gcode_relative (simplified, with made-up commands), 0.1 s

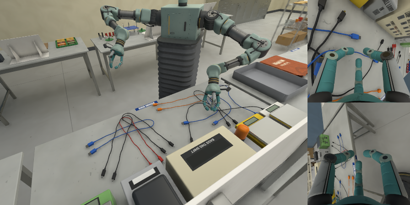R 503 -334 224, 74 0 -67, -67 0 -74, 27, tips 0 -21 146, 19 11 147, -18 11 147. L 513 352 61, 72 15 -68, 66 13 74, 27, tips 0 21 147, 19 -11 147, -18 -11 147. Base. Camera 1255 337 670, -69 -34 -63, -41 91 -4

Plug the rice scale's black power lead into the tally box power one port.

T2 G91 G1 X2.1 Y-7.3 Z0.7 A-0.1 B-0.1 C-1.1 S26.7
